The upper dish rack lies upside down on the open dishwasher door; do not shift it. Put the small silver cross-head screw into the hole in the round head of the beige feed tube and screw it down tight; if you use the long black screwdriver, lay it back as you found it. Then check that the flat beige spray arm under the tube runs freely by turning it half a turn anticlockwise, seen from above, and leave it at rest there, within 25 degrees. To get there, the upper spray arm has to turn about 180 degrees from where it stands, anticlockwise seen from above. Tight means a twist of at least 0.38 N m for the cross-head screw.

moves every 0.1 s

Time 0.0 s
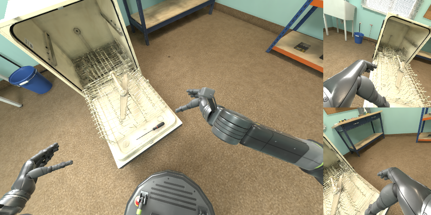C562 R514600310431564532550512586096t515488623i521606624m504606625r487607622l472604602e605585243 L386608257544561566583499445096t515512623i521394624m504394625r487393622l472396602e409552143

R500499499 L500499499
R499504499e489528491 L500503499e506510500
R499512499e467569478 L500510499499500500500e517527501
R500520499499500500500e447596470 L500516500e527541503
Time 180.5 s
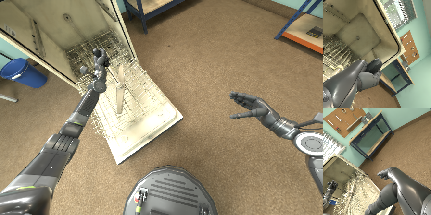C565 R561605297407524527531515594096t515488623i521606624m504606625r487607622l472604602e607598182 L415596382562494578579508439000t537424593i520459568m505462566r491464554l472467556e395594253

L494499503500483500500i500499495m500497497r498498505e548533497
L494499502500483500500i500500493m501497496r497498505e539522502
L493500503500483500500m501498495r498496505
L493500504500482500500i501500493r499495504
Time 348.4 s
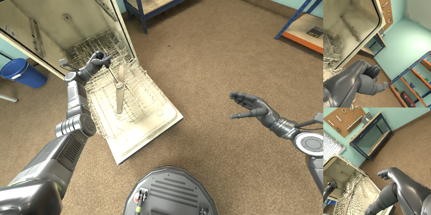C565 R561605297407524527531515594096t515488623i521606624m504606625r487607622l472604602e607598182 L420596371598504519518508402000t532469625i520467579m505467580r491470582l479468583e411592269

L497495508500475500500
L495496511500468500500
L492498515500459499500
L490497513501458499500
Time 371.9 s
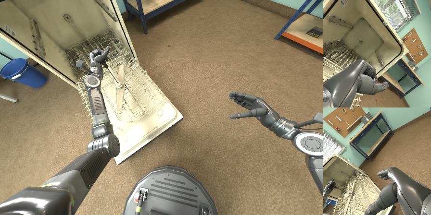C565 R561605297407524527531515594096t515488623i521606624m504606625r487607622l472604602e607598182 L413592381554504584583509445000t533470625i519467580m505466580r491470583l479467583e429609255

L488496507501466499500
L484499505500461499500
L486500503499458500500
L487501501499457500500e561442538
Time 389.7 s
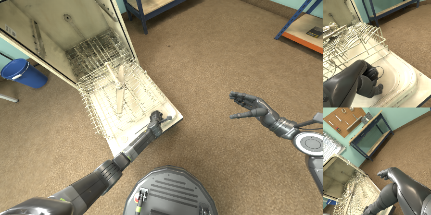C565 R561605297407524527531515594096t515488623i521606624m504606625r487607622l472604602e606598183 L477694317525595517544504410000t516469623i519466585m505469585r491471585l481469585e430619229

Li500500499l501498502
hold
Lt499500500l501500499
hold
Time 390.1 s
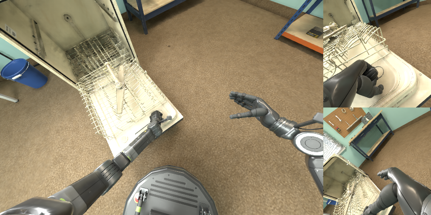C565 R561605297407524527531515594096t515488623i521606624m504606625r487607622l472604602e606598183 L477694317525595517544504410000t516470624i519466584m505469585r491471585l480468586e430619229

hold
hold
Li500503502m501497508r499497508l498494507
Li501502503m501494511r499493510l498492508
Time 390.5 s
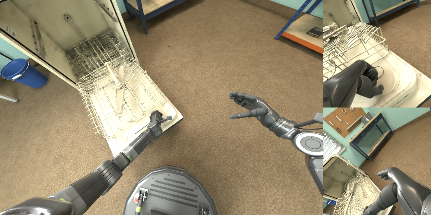C565 R561605297407524527531515594096t515488623i521606624m504606625r487607622l472604602e606598183 L477694317525595517544504410000t516470624i519467586m505468590r491469590l478466590e430619229

Li501502503m500494511r499493510l499492508
Li500501504m500495509r499495508l499491507
Li500501504m500497507l498492506
L500499500i500501504m500498506r500499505l497497504
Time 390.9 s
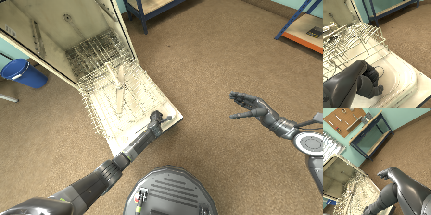C565 R561605297407524527531515594096t515488623i521606624m504606625r487607622l472604602e606598183 L477694317525595517544504410000t515471624i520468590m506462602r490463600l476455599e430619229

Li500500504m500499505r500499505
Li499500504m500499505r500499504l499501502
Li499500505m500499505r500498505l499500502
Li499500504m500498505r500498504l499500502
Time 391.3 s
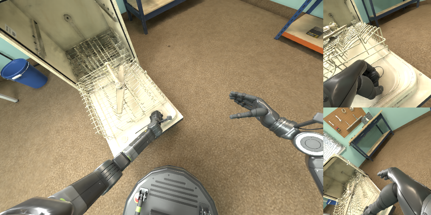C565 R561605297407524527531515594096t515488623i521606624m504606625r487607622l472604602e606598183 L477695317525595517544504410000t514473625i519468595m506460609r490461606l475455602e430619229

Li500500504m500498504l499500501
Li501499504
Li501499504
Li501499504
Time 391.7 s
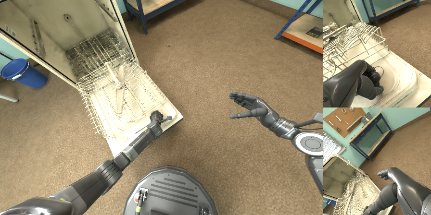C565 R561605297407524527531515594096t515488623i521606624m504606625r487607622l472604602e606598183 L477695317525595517544504410000t515473625i520466600m505459612r490460608l474455602e430619229

Li500500504
hold
Li500500503
Lt501500500i500499504m499498504r500498503l498498502
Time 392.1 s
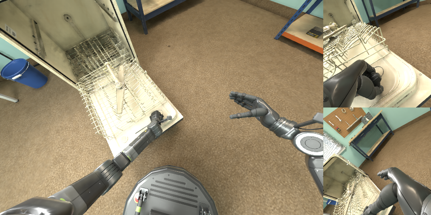C565 R561605297407524527531515594096t515488623i521606624m504606625r487607622l472604602e606598183 L477695317525595517544504410000t515473625i520466604m505458612r490460608l474454602e430619229

Lt500506500i500497505m499497505r499496505l496496503
Lt500507499i500496505
Lt500513499i500495505l497497502
Lt500506500i500496505
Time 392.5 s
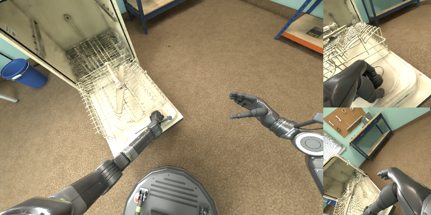C565 R561605297407524527531515594096t515488623i521606624m504606625r487607622l472604602e606598183 L477695317525595517544504410010t515482624i520460611m504456616r489456613l470450606e430619229

Lt501500500
Lt500495500i500500502
Lt500494500i500502501
Lt500495501i500504500
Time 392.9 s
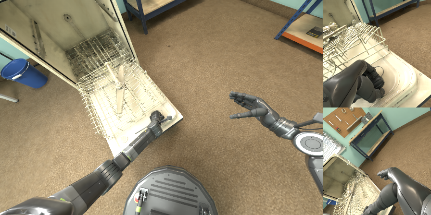C565 R561605297407524527531515594096t515488623i521606624m504606625r487607622l472604602e606598183 L477695317525595517544504411008t515480624i520458616m504456616r489456613l470449606e430619229

Lt500493501i499505499
Li500506497
Lt499497501i500506495
Lt499502501i499504496
